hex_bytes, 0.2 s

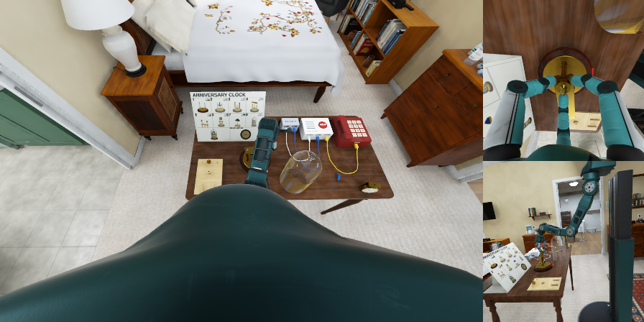R 131 719 468, 0 100 1, -43 0 -90, 31, tips 0 -24 152, 21 12 153, -20 12 152. Base. Head -3 62. Camera 877, 0 89 46, 100 0 0

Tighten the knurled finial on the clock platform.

7FE7FB8007EB80F84DDAC80082E7FF7CD7DA8018357ED7FF800800800800800
